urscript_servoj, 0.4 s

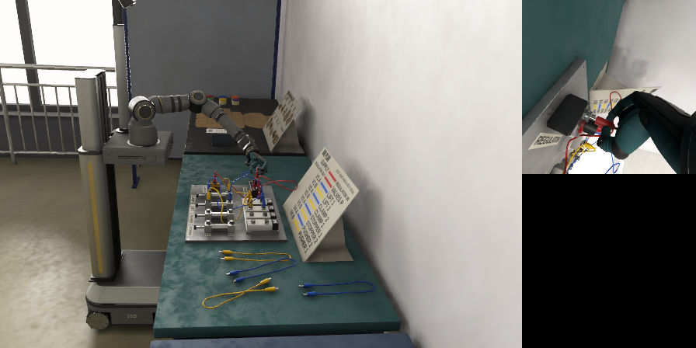R joints -26 80 -51 72 137 -37 -125, 588 -235 84, -30 -86 -42, 92 -38 11, 1, tips 14 28 90, 16 46 91, 5 38 53. Torso joints 593. Base. Camera 458 -2001 832, 8 92 -39, 100 -6 6
servoj([-0.4549, 1.4033, -0.8921, 1.2528, 2.3861, -0.6438, -2.1878])
rq_move(251)
set_thumb([0.014, 0.028, 0.090])
set_index([0.016, 0.046, 0.091])
set_middle([0.005, 0.038, 0.053])
set_torso([0.593])
set_base([0.000, 0.000, 0.0000])

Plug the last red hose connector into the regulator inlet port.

servoj([-0.4563, 1.4424, -0.8935, 1.2319, 2.3792, -0.6610, -2.1595])
rq_move(255)
set_thumb([0.018, 0.049, 0.078])
set_index([0.020, 0.029, 0.078])
set_base([0.000, 0.000, 0.0001])
